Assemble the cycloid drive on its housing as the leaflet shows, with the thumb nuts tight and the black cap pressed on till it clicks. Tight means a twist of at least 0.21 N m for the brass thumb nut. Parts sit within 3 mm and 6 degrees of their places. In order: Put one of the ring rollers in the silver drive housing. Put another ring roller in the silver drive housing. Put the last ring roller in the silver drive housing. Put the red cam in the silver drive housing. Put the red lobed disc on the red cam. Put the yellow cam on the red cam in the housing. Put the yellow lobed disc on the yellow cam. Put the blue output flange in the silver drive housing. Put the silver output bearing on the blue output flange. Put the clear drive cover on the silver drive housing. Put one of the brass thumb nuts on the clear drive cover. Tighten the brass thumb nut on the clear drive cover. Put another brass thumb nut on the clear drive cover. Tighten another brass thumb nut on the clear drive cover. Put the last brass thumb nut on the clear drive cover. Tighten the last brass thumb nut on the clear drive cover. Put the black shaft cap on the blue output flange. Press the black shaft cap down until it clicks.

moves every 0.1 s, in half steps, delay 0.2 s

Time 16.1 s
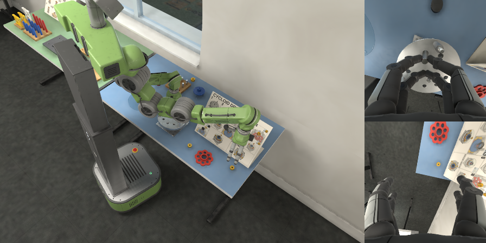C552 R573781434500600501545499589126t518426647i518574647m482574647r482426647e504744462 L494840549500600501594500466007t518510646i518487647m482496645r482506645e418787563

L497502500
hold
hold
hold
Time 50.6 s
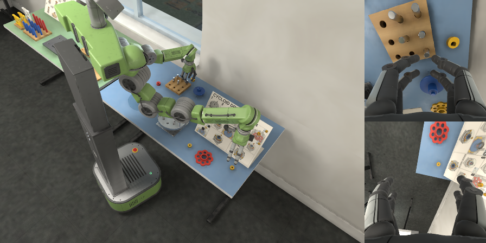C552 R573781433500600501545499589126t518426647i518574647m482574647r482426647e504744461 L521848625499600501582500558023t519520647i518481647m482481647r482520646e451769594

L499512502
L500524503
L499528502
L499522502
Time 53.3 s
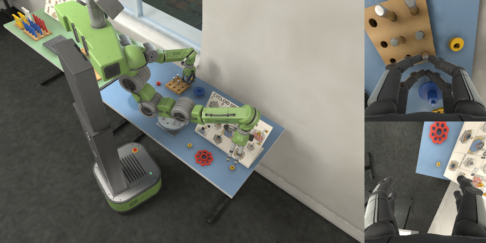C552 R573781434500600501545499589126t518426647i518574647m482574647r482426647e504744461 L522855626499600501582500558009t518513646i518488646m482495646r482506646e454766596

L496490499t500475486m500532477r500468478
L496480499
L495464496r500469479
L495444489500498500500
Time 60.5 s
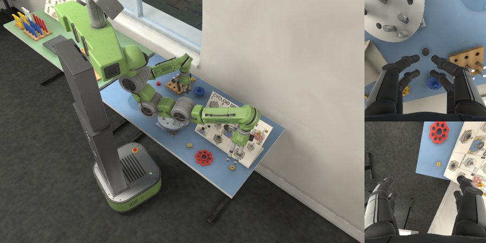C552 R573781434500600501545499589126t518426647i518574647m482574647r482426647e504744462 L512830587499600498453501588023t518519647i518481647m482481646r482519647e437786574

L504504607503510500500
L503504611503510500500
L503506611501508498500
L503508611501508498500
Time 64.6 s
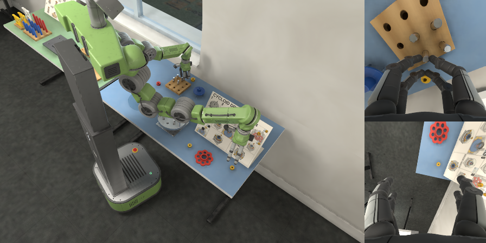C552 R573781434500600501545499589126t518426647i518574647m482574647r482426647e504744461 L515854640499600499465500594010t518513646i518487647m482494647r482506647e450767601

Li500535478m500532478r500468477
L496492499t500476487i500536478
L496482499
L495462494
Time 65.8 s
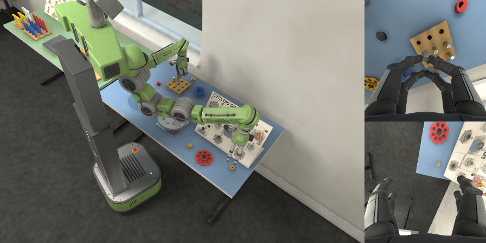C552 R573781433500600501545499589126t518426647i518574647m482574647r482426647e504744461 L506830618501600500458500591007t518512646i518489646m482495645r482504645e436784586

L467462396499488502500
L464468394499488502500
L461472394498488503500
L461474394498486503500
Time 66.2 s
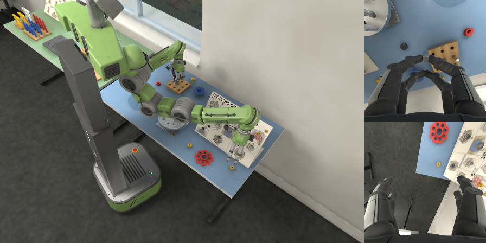C552 R573781434500600501545499589126t518426647i518574647m482574647r482426647e504744461 L499821594501600500449500586007t518512646i518489646m482495645r482504645e429786576

L460476392499488502500
L459480390499488502500
L457486389497488500500
L458492392497488500500
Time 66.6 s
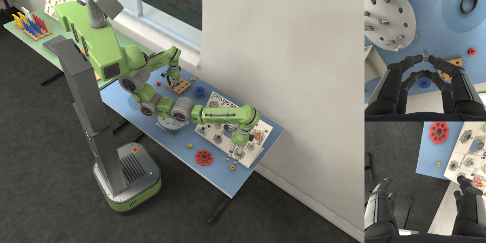C552 R573781434500600501545499589126t518426647i518574647m482574647r482426647e504744461 L491816571500600500441500581007t518512646i518489646m482495645r482504645e419781568

L460502396499490502500
L465518412499492502500
L472540440
L482560467
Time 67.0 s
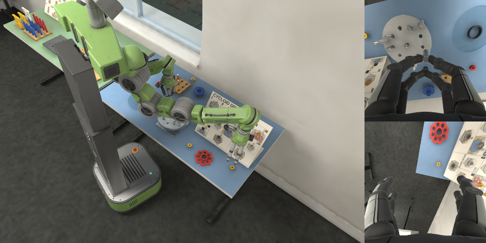C552 R573781434500600501545499589126t518426647i518574647m482574647r482426647e504744462 L484817552500600500436500577007t518512646i518489646m482495645r482504645e412782563

L491576488
L497572500
L498556503
L498532503
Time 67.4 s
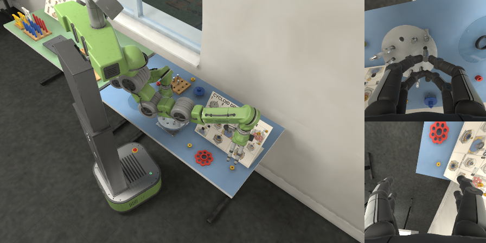C552 R573781434500600501545499589126t518426647i518574647m482574647r482426647e504744462 L482832548499600500436500577007t518512646i518489646m482495645r482504645e409791563

L496512502
L497502500
hold
hold
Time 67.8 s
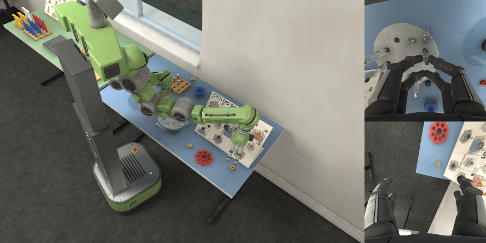C552 R573781434500600501545499589126t518426647i518574647m482574647r482426647e504744462 L482836549499600499436500577007t518512646i518489646m482495645r482504645e408793563

hold
hold
L499500502
hold
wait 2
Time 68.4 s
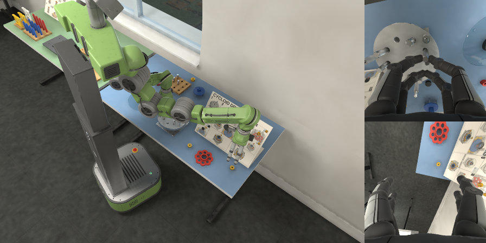C552 R573781434500600501545499589126t518426647i518574647m482574647r482426647e504744462 L482836549500600499436500577007t518512646i518489646m482495645r482504645e409793563

L497502500
L496508499
L497510498
L498508499
L498504499
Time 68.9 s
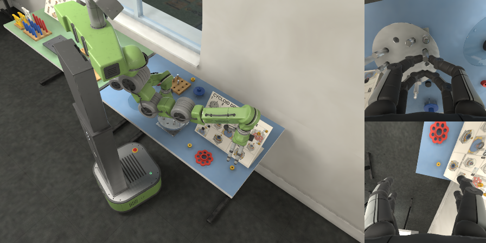C552 R573781434500600501545499589126t518426647i518574647m482574647r482426647e504744462 L482838549499600500436500577007t518512646i518489646m482495645r482504645e408794563

hold
L497498500
hold
hold
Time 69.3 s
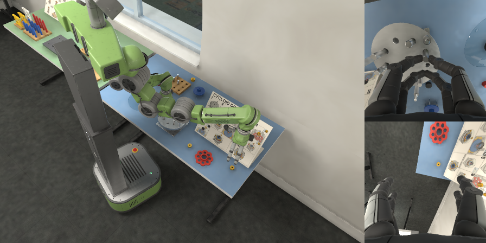C552 R573781434500600501545499589126t518426647i518574647m482574647r482426647e504744462 L482838548500600499436500577007t518512646i518489646m482495645r482504645e408794563

L499504502
L499510502
L499510502
L502508501
hold
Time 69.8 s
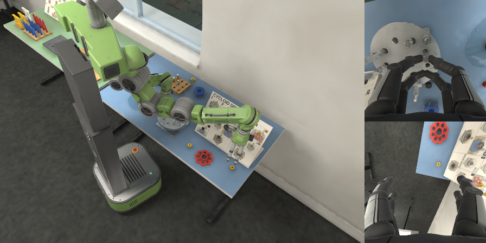C552 R573781434500600501545499589126t518426647i518574647m482574647r482426647e504744462 L482840549499600499436500577007t518512646i518489646m482495645r482504645e408794563

hold
hold
Lt500487495i500519492m500517491r500483491
L496498499t500500499i500501500m500501500r500499500
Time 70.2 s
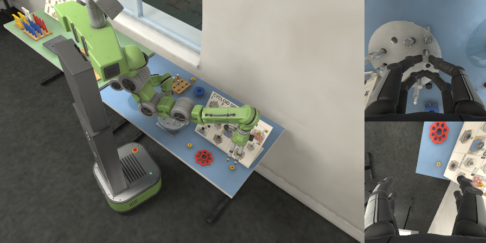C552 R573781434500600501545499589126t518426647i518574647m482574647r482426647e504744462 L483841549500600499436500577007t518512646i518489646m482495645r482504645e408795563

L494498501500498500500t500501500i500499500m500499500r500501500
L496498502t500501500m500499500r500501500
L496488502t500501499i500499499m500499499r500501499
L496476502t500502499i500498499m500498499r500502499
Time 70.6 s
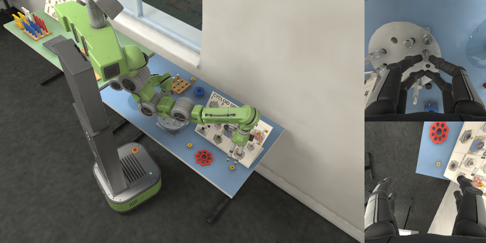C552 R573781434500600501545499589126t518426647i518574647m482574647r482426647e504744462 L483841549499600499435500576011t518514646i518486647m482493646r482507646e408795563

L496456502t500507500i500494499m500490500r500510500
L497440508i500495500m500489501r500511501
L503446537t500503501r500509501
L509462569t500499501
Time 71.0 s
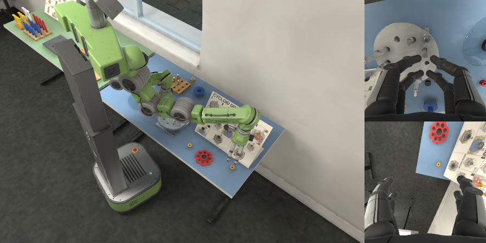C552 R573781434500600501545499589126t518426647i518574647m482574647r482426647e504744462 L482831550500600499435501576023t518520646i518482646m482484646r482516646e409792563

L518480590r500502500
L524492599m500499500
L526500603500498500500r500501500
L524506602
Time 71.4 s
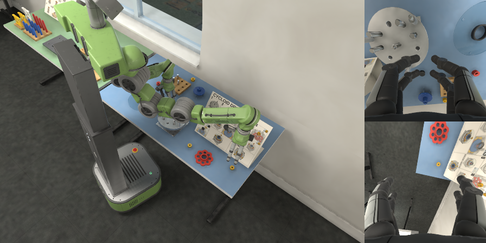C552 R573781434500600501545499589126t518426647i518574647m482574647r482426647e504744462 L486827567499600499435501576022t518519647i518481646m482481646r482519646e412789567

L522508603
L522506603503498500500t500501500
L520506604
L522508605
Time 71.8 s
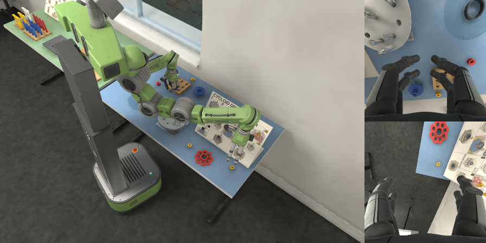C552 R573781434500600501545499589126t518426647i518574647m482574647r482426647e504744462 L492829591499600498434501575022t518519647i518481646m482481646r482519647e419788572

L521508607501498498500
L521508607
L520506604
L521504600
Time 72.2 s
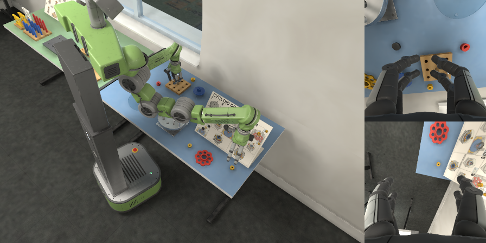C552 R573781434500600501545499589126t518426647i518574647m482574647r482426647e504744461 L496831611499600498433501574022t518520647i518481646m482481646r482519647e427785581

L521508600504498498500
L521514600
L519520599501498498500
L517528595501498498500e537456557
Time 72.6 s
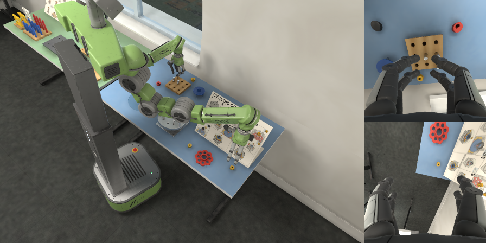C552 R573781434500600501545499589126t518426647i518574647m482574647r482426647e504744461 L502834635499600499433500574022t518520647i518481646m482481646r482519647e435780592

L511544573e527464545
L507558548
L502558521
L500542507
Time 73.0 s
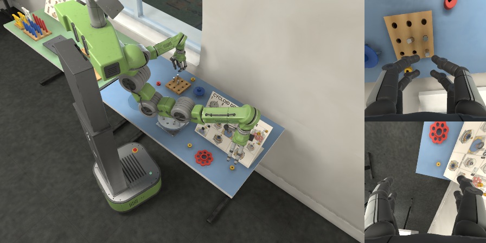C552 R573781434500600501545499589126t518426647i518574647m482574647r482426647e504744461 L504842648498600498432500573022t518520647i518481646m482481646r482519647e441772602

L498524499
L498508499
hold
hold
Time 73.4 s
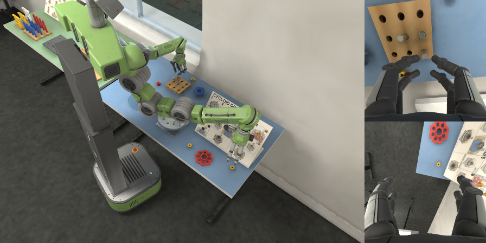C552 R573781434500600501545499589126t518426647i518574647m482574647r482426647e504744461 L504848649499600499432500573022t518520647i518481646m482481646r482519647e442772603

L501510498
L502522497
L500524497
L498520499
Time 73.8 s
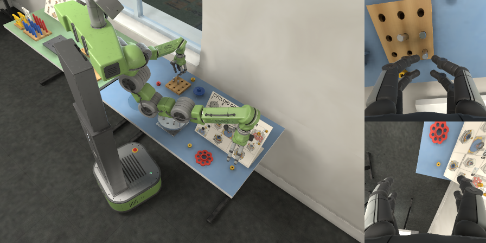C552 R573781434500600501545499589126t518426647i518574647m482574647r482426647e504744461 L505851649499600499432500573022t518520647i518481646m482481646r482519647e443772603

L496512499
L496504499
hold
hold
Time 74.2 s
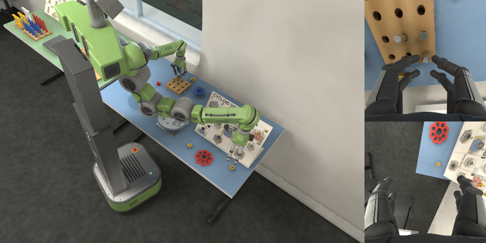C552 R573781434500600501545499589126t518426647i518574647m482574647r482426647e504744461 L505854649499600499432500573022t518520647i518481646m482481646r482519647e443771604

Lt500495500i500504500m500504500r500495500
hold
Lt500495500i500504500m500504500r500495500
Lt500495500i500504500m500505500r500495500
Lt500495500i500504500r500495500
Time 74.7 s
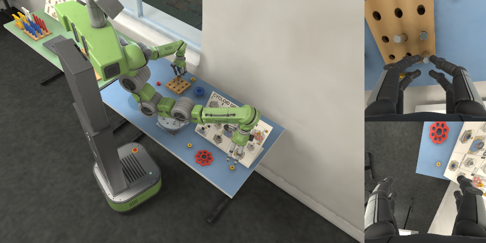C552 R573781434500600501545499589126t518426647i518574647m482574647r482426647e504744461 L505854649499600499432500573014t518515647i518485646m482484646r482515647e443771604

Lt500499500i500501500m500505500r500495500
Li500499500m500505500r500495500
Lm500505500r500495500
Lm500505500r500495500
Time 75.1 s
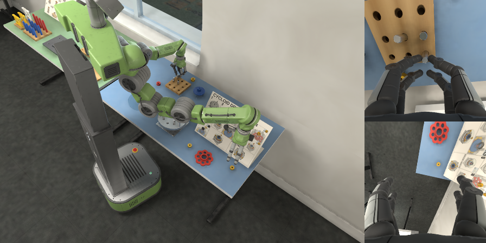C552 R573781434500600501545499589126t518426647i518574647m482574647r482426647e504744461 L505854649499600499432500573012t518513647i518485647m482490647r482509647e443771604

Lm500505500
Lt500490496i500514495m500512494r500487494
Lt500480490i500527486m500525484r500475484
Lt500474485i500535478m500533476r500466475
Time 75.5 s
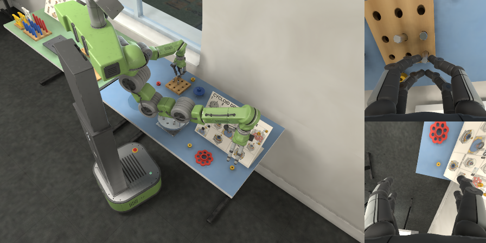C552 R573781434500600501545499589126t518426647i518574647m482574647r482426647e504744461 L505854649499600499432500573010t518512647i518486646m482494647r482506647e443771604

L497494500t500476486i500534480m500532478r500467477
L497484500i500534480
L498466496t500476487
L498444486
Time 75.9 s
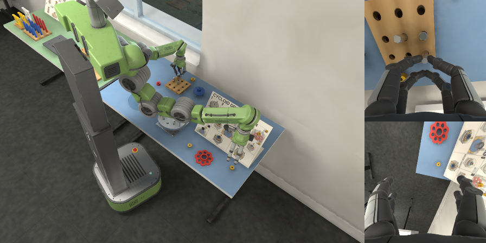C552 R573781434500600501545499589126t518426647i518574647m482574647r482426647e504744461 L505852649499600499432500573007t518510646i518487646m482495645r482504646e443772604

L500430463
L501428434
L504434414
L506442408499498502500
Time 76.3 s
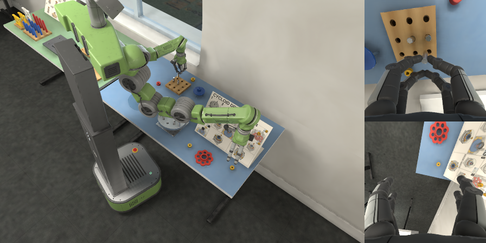C552 R573781434500600501545499589126t518426647i518574647m482574647r482426647e504744461 L505840641500600500432500573007t518510646i518487646m482495645r482504646e439776597

L507448403
L506452398
L505456395499498502500
L504460396
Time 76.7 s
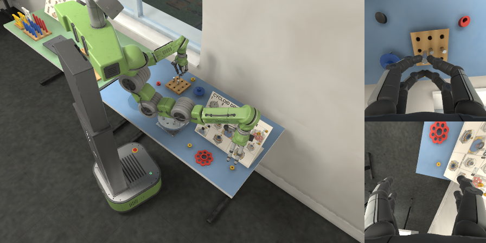C552 R573781434500600501545499589126t518426647i518574647m482574647r482426647e504744461 L507828621500600500431500573006t518510646i518487646m482495645r482504646e437778587

L504464394
L504468389
L507470386497498500500
L507474386
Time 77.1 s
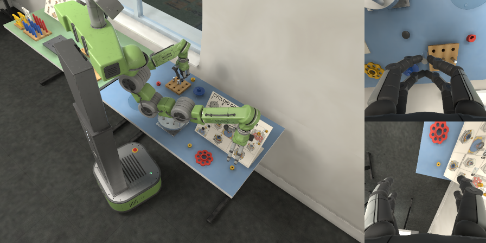C552 R573781434500600501545499589126t518426647i518574647m482574647r482426647e504744461 L509820596500600500431500572006t518510646i518487645m482495645r482504646e435779578

L506476388
L502482390
L500486391499498502500
L500486391
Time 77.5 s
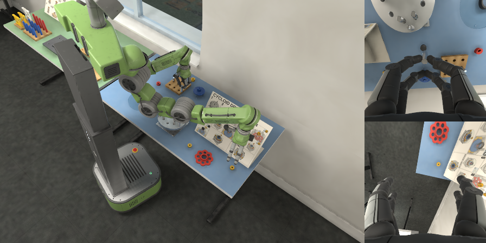C552 R573781434500600501545499589126t518426647i518574647m482574647r482426647e504744462 L510816575500600500430500572006t518510646i518487645m482495645r482504646e436778569

L503492391
L503506391
L503524411498500499500
L501542444
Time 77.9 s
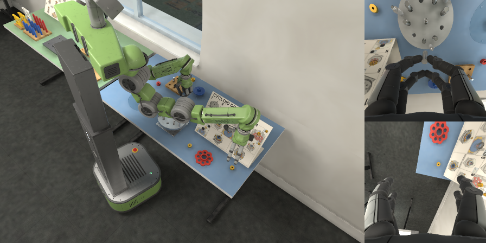C552 R573781434500600501545499589126t518426647i518574647m482574647r482426647e504744462 L511815551499600500429499571006t518509645i518487645m482495645r482504646e438777560

L497560473
L496572492
L496568499
L496552502
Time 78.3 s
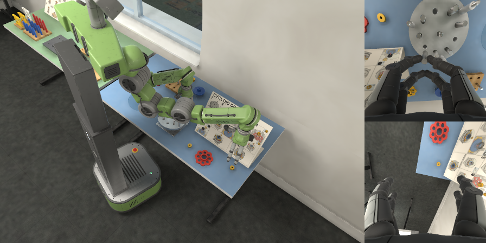C552 R573781434500600501545499589126t518426647i518574647m482574647r482426647e504744462 L512827543499600500429499571006t518509645i518487645m482495645r482504646e438782557

L496530502
L497512500
hold
hold
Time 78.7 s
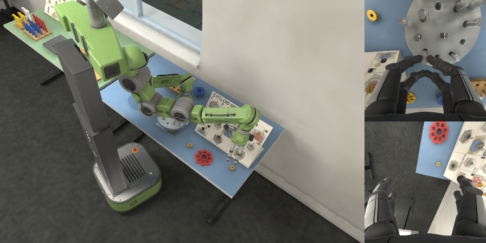C552 R573781434500600501545499589126t518426647i518574647m482574647r482426647e504744462 L511835543499600499429500571006t518509645i518487645m482495645r482504646e436785557

L498498503
hold
hold
hold
L496498502
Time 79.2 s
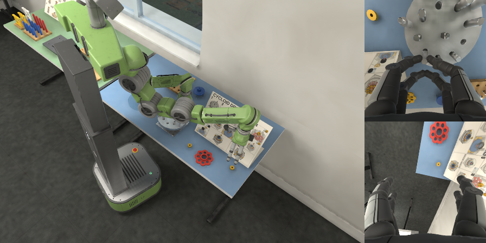C552 R573781434500600501545499589126t518426647i518574647m482574647r482426647e504744462 L511835543500600499429500571006t518509645i518487645m482495645r482504646e436785557

hold
Le503476500
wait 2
L498504499
L497510498
L497510498
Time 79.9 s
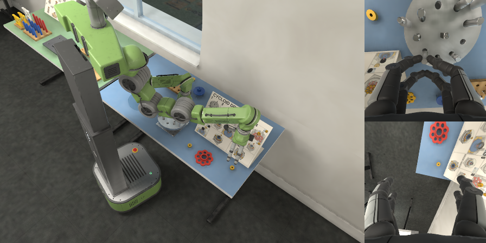C552 R573781434500600501545499589126t518426647i518574647m482574647r482426647e504744462 L511836543500600499429500571006t518509645i518487645m482495645r482504646e436785558

L496510499
L497510500
L497510500
hold
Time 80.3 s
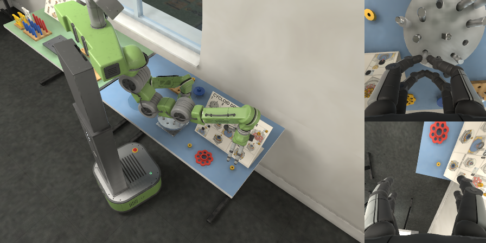C552 R573781434500600501545499589126t518426647i518574647m482574647r482426647e504744462 L511839543499600499429500571006t518509645i518487645m482495645r482504646e435786558

hold
hold
hold
hold
L497498498
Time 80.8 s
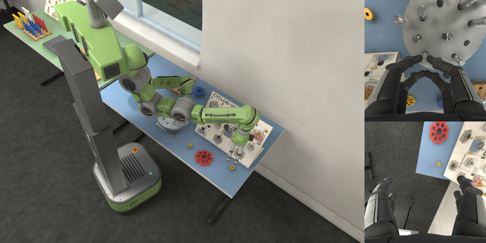C552 R573781434500600501545499589126t518426647i518574647m482574647r482426647e504744462 L511839543500600499429500571006t518509645i518487645m482495645r482504646e435786558

hold
hold
hold
L496502502
L496508502
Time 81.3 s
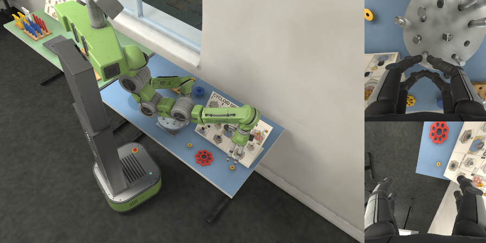C552 R573781434500600501545499589126t518426647i518574647m482574647r482426647e504744462 L511839542500600499429500571006t518509645i518487645m482495645r482504646e435786557

L495508504
L498504503
L498502503
hold
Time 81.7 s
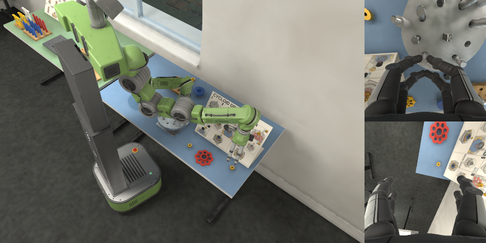C552 R573781434500600501545499589126t518426647i518574647m482574647r482426647e504744462 L511841543500600499429500571006t518509645i518487645m482495645r482504646e435786558

hold
hold
Lt500488495i500519492m500517491r500482491
L497500500500498500500t500501500i500501500m500501500r500499500
Li500499500m500499500r500501500
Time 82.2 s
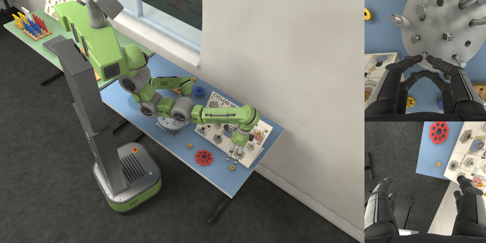C552 R573781434500600501545499589126t518426647i518574647m482574647r482426647e504744462 L511841543500600499429500571006t518509645i518487645m482495645r482505646e435786558

L497498500t500501500i500499500m500499500r500501500
L499488502t500501499i500498499m500499499r500501499
L499474502t500502499m500498499r500502499
L497450500t500507500i500493500m500490500r500511500
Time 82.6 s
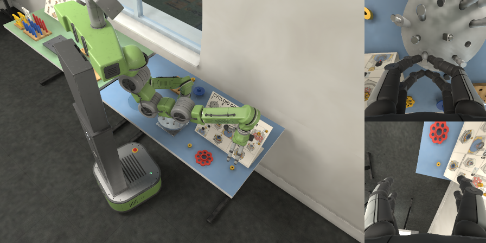C552 R573781434500600501545499589126t518426647i518574647m482574647r482426647e504744462 L511841543499600499429500570011t518512646i518485646m482492646r482507647e435786558

L497430508t500507501m500489501r500511501
L494438542500496500500i500496501r500509501
L488458583500490500500i500500501
L484478607502484501500i500502501r500502500
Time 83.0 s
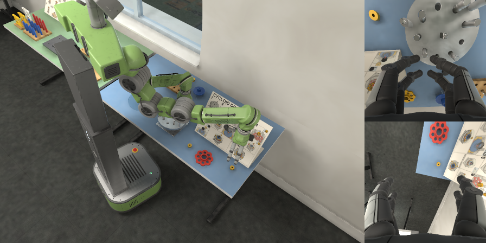C552 R573781434500600501545499589126t518426647i518574647m482574647r482426647e504744462 L511830544500600499429501570023t518518646i518479646m482484646r482516647e436784559

L482490613502480501500
L480502615502478501500i500501500
L478510611500478500500
L478512611502478501500
